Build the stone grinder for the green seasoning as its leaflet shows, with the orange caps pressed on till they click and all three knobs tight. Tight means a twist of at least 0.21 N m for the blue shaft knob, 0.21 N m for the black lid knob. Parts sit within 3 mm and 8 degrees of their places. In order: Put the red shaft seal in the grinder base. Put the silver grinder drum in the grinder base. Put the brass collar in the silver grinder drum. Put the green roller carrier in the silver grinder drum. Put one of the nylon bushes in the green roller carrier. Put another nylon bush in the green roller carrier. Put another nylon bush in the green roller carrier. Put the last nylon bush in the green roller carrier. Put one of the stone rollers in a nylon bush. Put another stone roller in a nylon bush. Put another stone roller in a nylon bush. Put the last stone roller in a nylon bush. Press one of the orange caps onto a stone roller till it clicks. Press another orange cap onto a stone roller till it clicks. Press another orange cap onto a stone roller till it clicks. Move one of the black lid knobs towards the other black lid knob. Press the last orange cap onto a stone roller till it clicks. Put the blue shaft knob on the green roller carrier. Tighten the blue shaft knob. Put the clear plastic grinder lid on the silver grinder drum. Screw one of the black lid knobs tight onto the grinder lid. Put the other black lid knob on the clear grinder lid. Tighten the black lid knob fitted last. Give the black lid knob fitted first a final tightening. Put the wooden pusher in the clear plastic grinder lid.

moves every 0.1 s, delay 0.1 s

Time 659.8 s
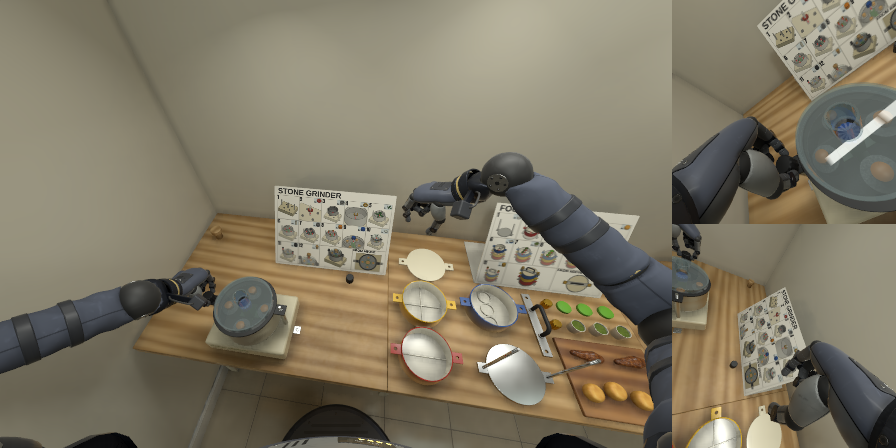C549 R551615350500600500428500570027t514518624i515575626m506544574r490540566l478539560e620588278 L413665326501600499489499401011t516472625i515435626m507456570r490458562l478460556e367576248 E500549

Lt496485496i504515495
Lt497484496i505515495
Lt497483497i505515496
Lt498482497i503515496
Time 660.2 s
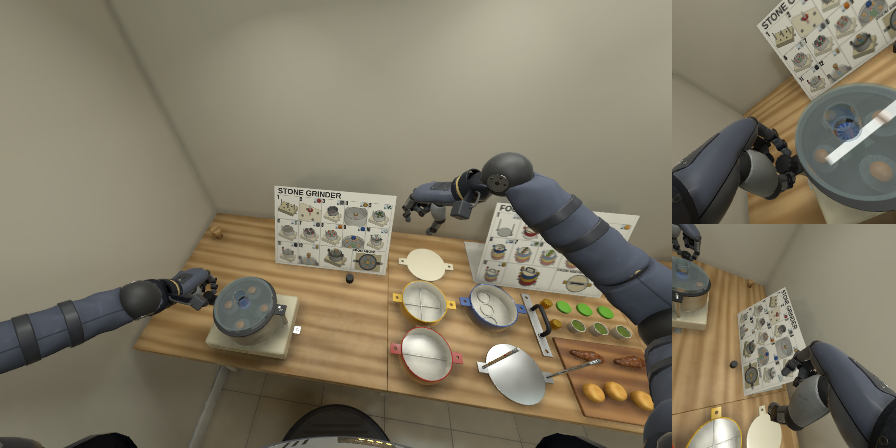C549 R551615350500600500428500570027t514518624i515575626m506544574r490540566l478539560e619588278 L413665326501600499489499401010t510471624i522438625m507456570r490458562l478460556e367576248 E500549

Lt500482497i501515496
Lt502482497
Lt496497500i503500500
Lt495500500i504497500
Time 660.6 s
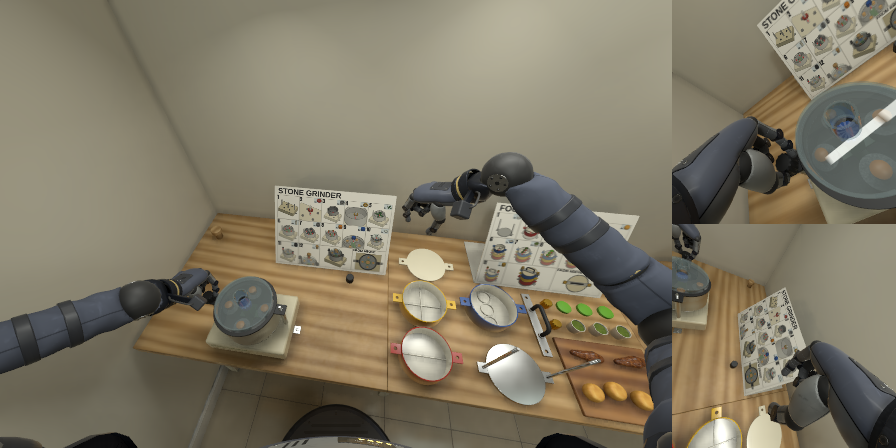C549 R551615350500600500428500570027t514518624i515575626m506544574r490540566l478539560e620588278 L412665326501600499490499401003t503468625i528443625m507456570r490458562l478460556e367576248 E500549

Lt496501499i504495500
Lt501503499i499494500
Lt509507499i492492500
Lt516507500i486493500
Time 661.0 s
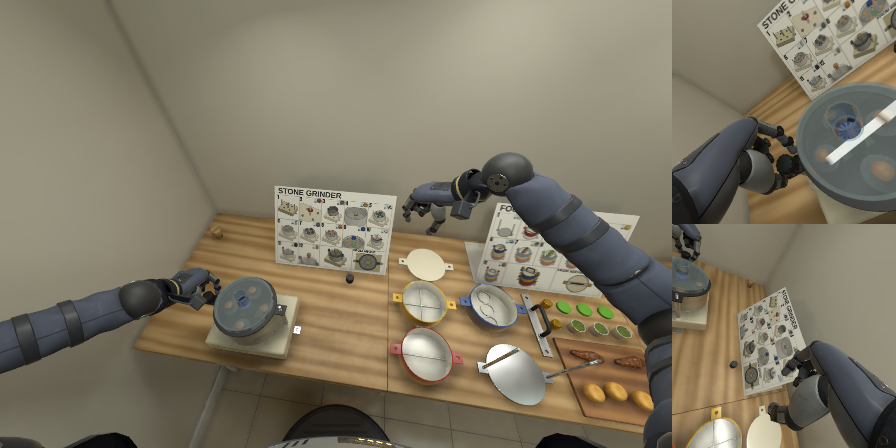C549 R551615350500600500428500570027t514518624i515575626m506544574r490540566l478539560e620588277 L412665326501600499489499401009t500470624i530437625m507456570r490458562l478460556e367576248 E500549

Lt516505500i486495500
Lt510498500i492502500
Lt504491499i498510499
Lt501485497i501515497
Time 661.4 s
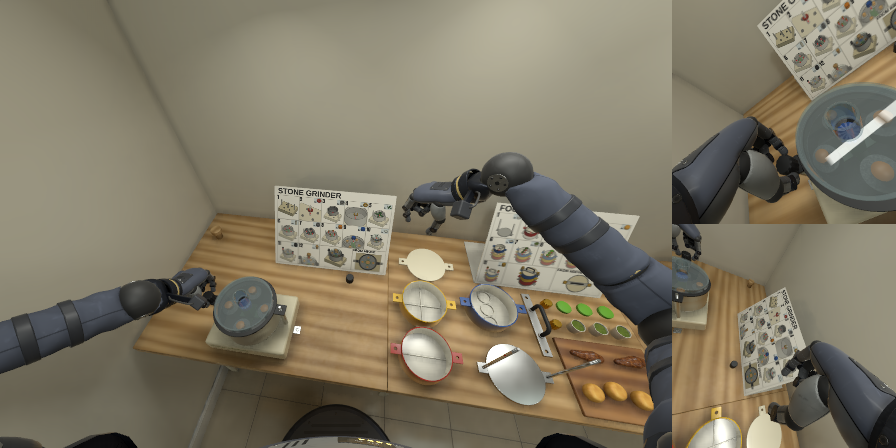C549 R551615350500600500428500570027t514518624i515575626m506544574r490540566l478539560e620588278 L412665326501600499489499401015t517474624i515433625m507456570r490458562l478460556e367576248 E500549

Lt497486497i502515497
hold
Lt496487497i503514496
L499501500t496486496i504514495
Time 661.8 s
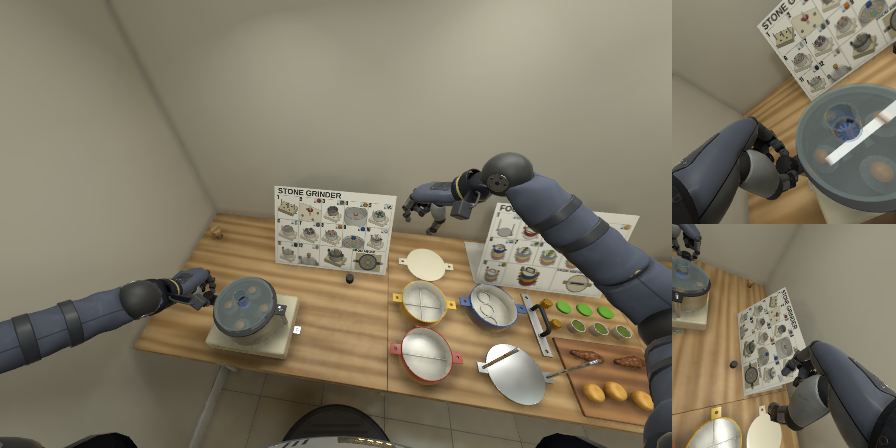C549 R551615350500600500428500570027t514518624i515575626m506544574r490540566l478539560e619588278 L413664326501600499489499401011t515472624i515436626m507456570r490458562l478460556e367576248 E500549

Lt497485496i505515495
Lt497483497i505514496
Lt498482497i503515496
Lt499482497i501515496
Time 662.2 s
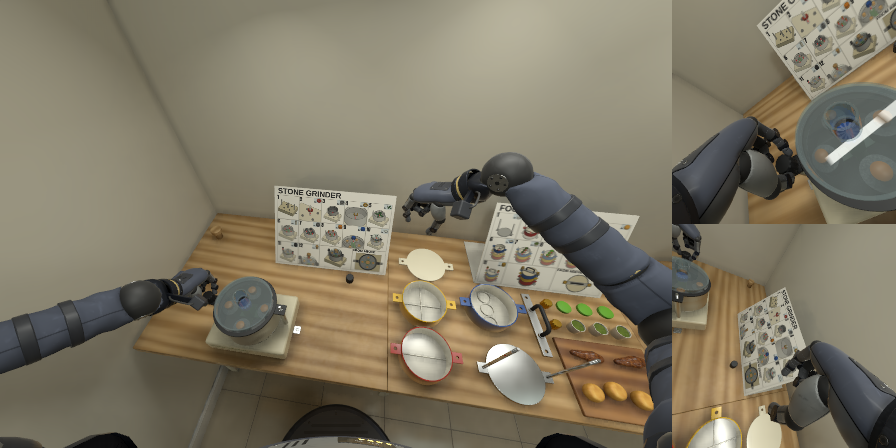C549 R551615350500600500428500570027t514518624i515575626m506544574r490540566l478539560e620588278 L413665326501600499489499401009t509471625i523439625m507456570r490458562l478460556e367576248 E500549

Lt501482497
Lt496496500i503501500
Lt496498500i505498500
Lt495500499i505497500
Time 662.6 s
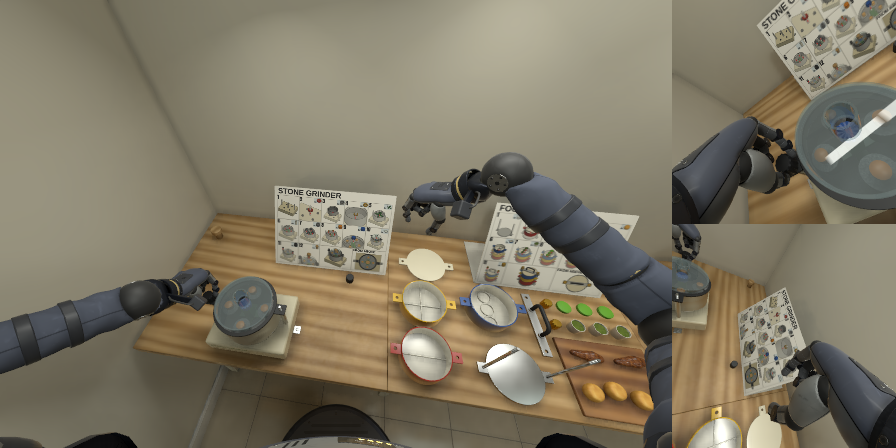C549 R551615350500600500428500570027t514518624i515575626m506544574r490540566l478539560e619588278 L412665326501600499490499401005t502469625i528442625m507456570r490458562l478460556e366576248 E500549

Lt499502499i502495500
Lt506505500i495493500
Lt514507500i488492500
Lt517506500i485494500
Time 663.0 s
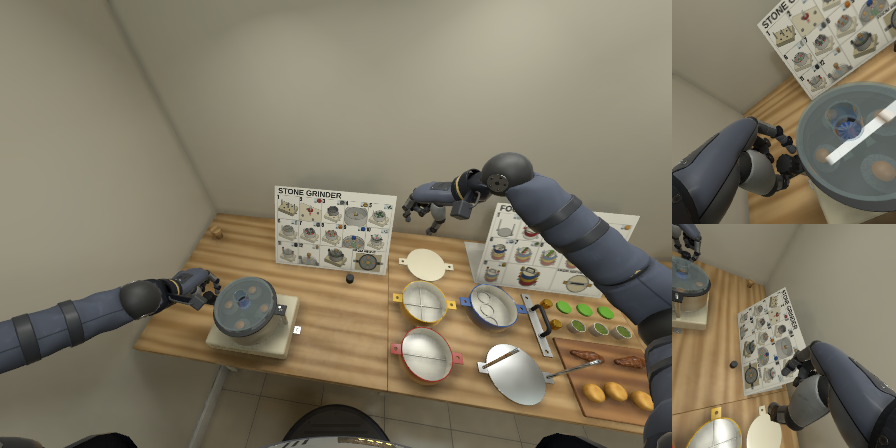C549 R551615350500600500428500570027t514518624i515575626m506544574r490540566l478539560e620588278 L412665326501600499489499401014t506474625i526434625m507456570r490458562l478460556e367576248 E500549

Lt512501500i489499500
Lt506494499i496507499
Lt501487498i500514498
Lt501485497i502515497
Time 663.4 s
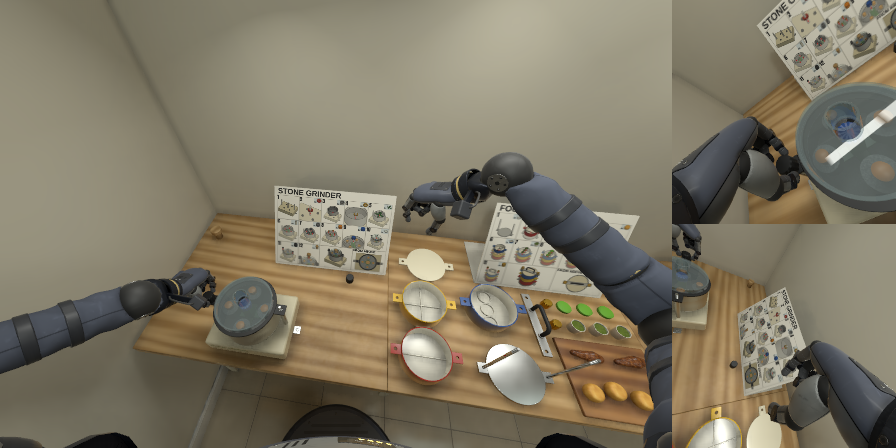C549 R551615350500600500428500570027t514518624i515575626m506544574r490540566l478539560e620588278 L412665326501600499489499401013t517473624i515434625m507456570r490458562l478460556e367576248 E500549

Lt497486497
Li503514496
Lt496486496i503514495
Lt496485496i504514495
Lt495484496i504515495
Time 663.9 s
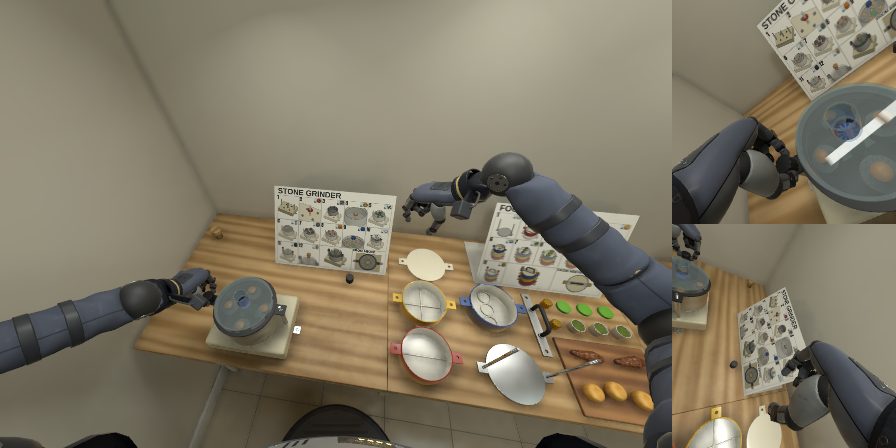C549 R551615350500600500428500570027t514518624i515575626m506544574r490540566l478539560e619588278 L413665326501600499489499401011t516472625i517436626m507456570r490458562l478460556e367576248 E500549

Lt496483497i504515496
Lt497482497i503515496
Lt499482497i501514496
Lt501482497i499513496
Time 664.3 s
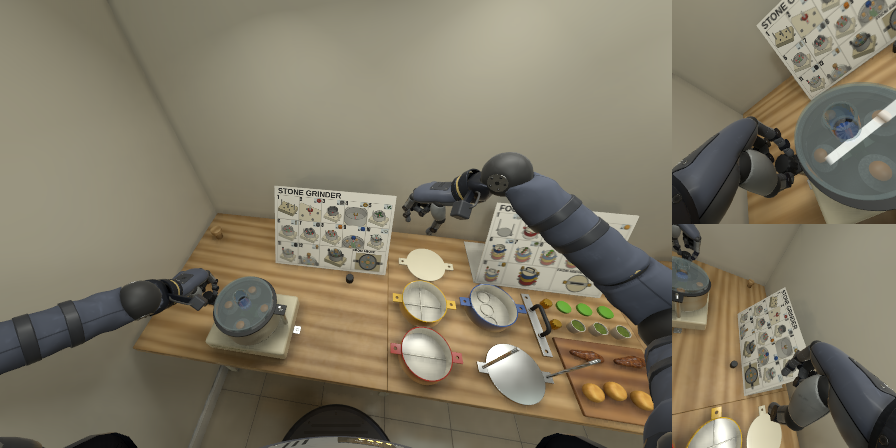C549 R551615350500600500428500570027t514518624i515575626m506544574r490540566l478539560e619588278 L413665326501600499490499401006t507470625i526442625m507456570r490458562l478460556e366576248 E500549

Lt495497499i503499500
Lt494500500i505495501
Lt495501500i503494501
Lt502504499i498493500
